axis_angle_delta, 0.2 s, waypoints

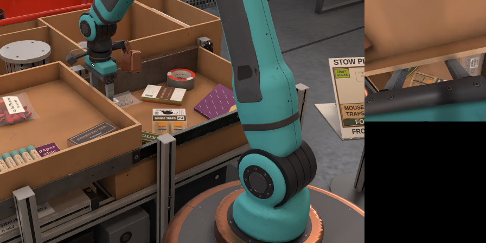R 682 100 173, 0 0 -100, 100 0 0, 80. Base. Camera -516 733 891, 67 -53 -52, -61 -80 3

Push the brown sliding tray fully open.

position: 0.1 0.7 0.0; rotation: 0.91 0.39 -0.09 0.2; gripper: 8.0
base: 0.0 0.0 0.0
